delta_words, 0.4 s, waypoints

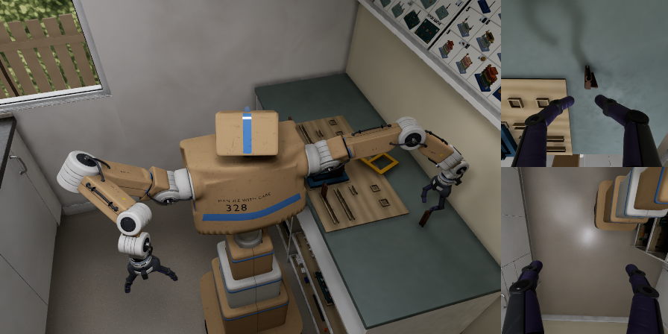R -320 1121 560, 0 100 0, 96 0 26, 126, tips 0 -74 146, 0 74 147. L 731 1256 975, -11 99 -3, 30 1 -95, 31, tips 0 24 146, 0 -24 146. Base. Camera 1390, 0 72 69, 100 1 0

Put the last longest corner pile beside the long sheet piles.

R left 1 tipaway 0 L right 14 down 14 tipnear 1 cw 7 open 1t500500500i500500500 B501500500
